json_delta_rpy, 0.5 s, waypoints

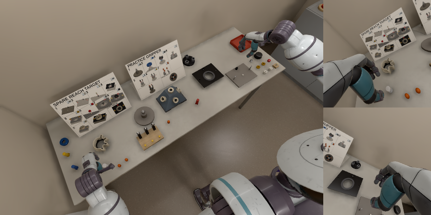R 751 -382 328, 0 0 -100, 100 0 0, 45, tips 21 25 153, 34 91 155, 9 91 154. L 471 682 184, 0 -1 -100, -94 -35 0, 47, tips 22 -24 153, 34 -91 155, 9 -91 154. Base. Camera 208 386 1142, 42 -14 -90, -38 -93 -3

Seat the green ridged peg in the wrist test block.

{"right": {"position": {"x": 0.2, "y": -0.4, "z": 0.5}, "rotation": {"roll": -0.1, "pitch": 0.0, "yaw": 0.0}, "thumb": {"thumb_x": 0.0, "thumb_y": 0.5, "thumb_z": -0.1}, "index": {"index_x": 0.0, "index_y": -0.1, "index_z": 0.0}, "middle": {"middle_x": 0.0, "middle_y": -0.9, "middle_z": -0.5}}, "left": {"position": {"x": -7.4, "y": 127.3, "z": -40.0}, "rotation": {"roll": 0.8, "pitch": 0.1, "yaw": 8.1}, "grip": 0.38, "thumb": {"thumb_x": 0.0, "thumb_y": -1.3, "thumb_z": 0.0}, "index": {"index_x": 0.0, "index_y": 0.7, "index_z": -1.0}, "middle": {"middle_x": 0.0, "middle_y": 0.6, "middle_z": 0.0}}, "base": {"forward": -0.2, "left": 0.3, "turn_left": 0.0}}
